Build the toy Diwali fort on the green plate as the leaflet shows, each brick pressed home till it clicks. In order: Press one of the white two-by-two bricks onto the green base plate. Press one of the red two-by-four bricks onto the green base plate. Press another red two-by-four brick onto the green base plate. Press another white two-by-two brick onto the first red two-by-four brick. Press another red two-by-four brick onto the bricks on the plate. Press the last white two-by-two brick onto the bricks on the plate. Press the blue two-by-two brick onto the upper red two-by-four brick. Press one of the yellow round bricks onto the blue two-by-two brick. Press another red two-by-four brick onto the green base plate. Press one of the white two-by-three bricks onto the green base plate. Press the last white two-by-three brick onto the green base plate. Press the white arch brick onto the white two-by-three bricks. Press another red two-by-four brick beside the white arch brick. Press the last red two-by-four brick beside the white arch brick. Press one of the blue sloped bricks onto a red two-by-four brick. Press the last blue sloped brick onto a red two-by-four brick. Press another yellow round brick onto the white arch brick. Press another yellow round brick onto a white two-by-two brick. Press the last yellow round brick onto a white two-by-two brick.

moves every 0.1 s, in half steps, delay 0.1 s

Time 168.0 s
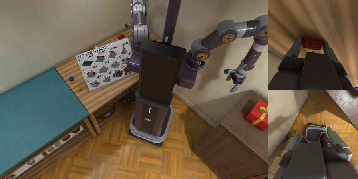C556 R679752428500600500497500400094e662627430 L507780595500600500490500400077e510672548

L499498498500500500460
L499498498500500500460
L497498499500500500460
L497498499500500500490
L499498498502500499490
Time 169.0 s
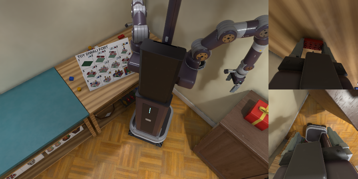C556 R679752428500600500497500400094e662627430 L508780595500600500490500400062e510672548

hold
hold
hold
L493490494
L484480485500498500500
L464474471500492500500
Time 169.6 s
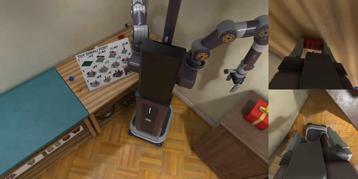C556 R679752428500600500497500400094e662627430 L507780595500600500490500400062e509671548

L445474456500486500500
L427474442500478500500
L417480433498472501500
L411484429497470499500
L412484426498470501500
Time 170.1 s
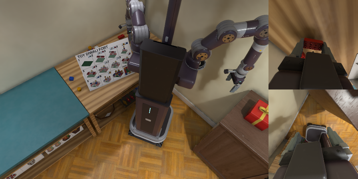C556 R679752428500600500497500400094e662628430 L491774583500600501506501400062e499658544

L412486426498470501500
L412490424498470501500
L410494425498470501500
L408494426498470501500
L409494427498470501500
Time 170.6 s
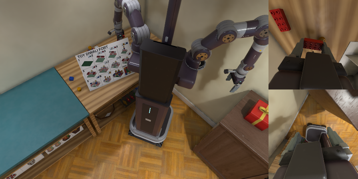C556 R679752428500600500497500400094e662628430 L467771563501600501534500406062e481651535

L409494429498470501500
L411496429499470503500
L414498430499470503500
L423502437498474501500
L433506446498480501500
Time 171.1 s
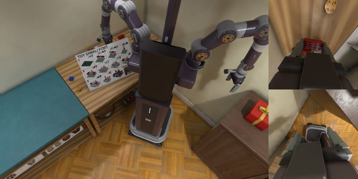C556 R679752428500600500497500400094e662628430 L443770545500600501558500419062e464650522

L452510463
L474512478499496503500
L488506490
hold
hold
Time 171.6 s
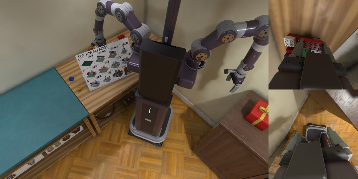C556 R679752428500600500497500400094e662628430 L432772536500600500566500425062e457653516

hold
hold
hold
L502500499
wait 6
L494500496
L489500493
L491500493
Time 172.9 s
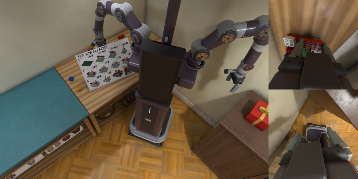C556 R679752428500600500497500400094e662628430 L432772536500600500566500425062e457653516

L494500496
L497502499
L500504500
L500508500
L500510500
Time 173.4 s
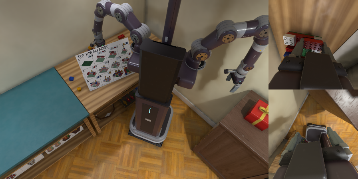C556 R679752428500600500497500400094e662628430 L431773535500600500566500425062e456654515

L500514500
L500520500
L501524502
L501524502
L501524502
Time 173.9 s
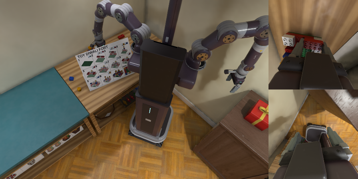C556 R679753428500600500497500400094e662628430 L431774535500600500566500425063e456655516

hold
hold
L500514500
L500504500
L500502500
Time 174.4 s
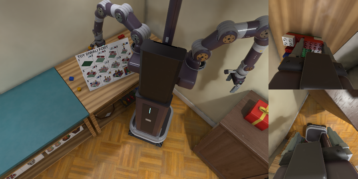C556 R679753428500600500497500400094e662628430 L431774535500600500566500425062e456656516

L500502500502500499514
L502502499500500500510
hold
hold
hold
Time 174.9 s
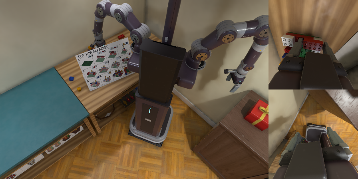C556 R679752428500600500497500400094e662627430 L431774535500600500566500425072e456655516

hold
L499486498
L499472498
L502456499
L505446502500498500500
L515458522499490498500
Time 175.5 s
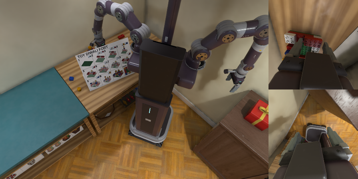C556 R679752428500600500497500400094e662627430 L431769535499600500566500425072e457650515

L528476545499480498505
L541488570500462500500
L552496587500446500500
L555502590502438499500
L556504588502434499500
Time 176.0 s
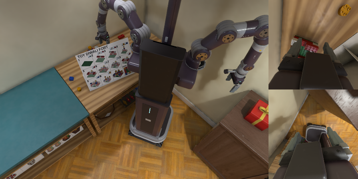C556 R679752428500600500497500400094e662627430 L439763549499600499584500446077e465646522

L556508588502434499500
L557510590502436499500
L554510587502436499500
L553510585502436499500
L554514587502436499500
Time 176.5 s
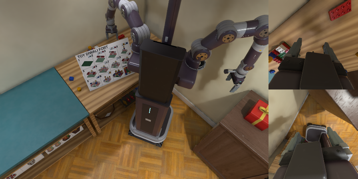C556 R679752428500600500497500400094e662627430 L455765572499600499600501504077e477653535

L551518585502436499500
L549522580502442499500
L544524571504454499500
L531524548504472499500
L515522524502488499500
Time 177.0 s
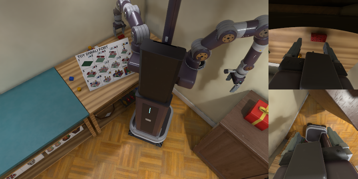C556 R679752428500600500497500400094e662627430 L469770594500600499583501556077e487668544

L504512509
hold
hold
hold
hold
L499510496
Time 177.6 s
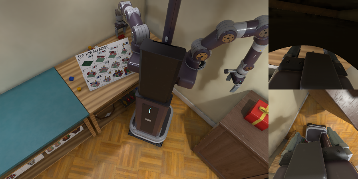C556 R679752428500600500497500400094e662627430 L471773598500600500580500560077e488674545

L498522494
L499530496
L499528498
L499520498
L499508498
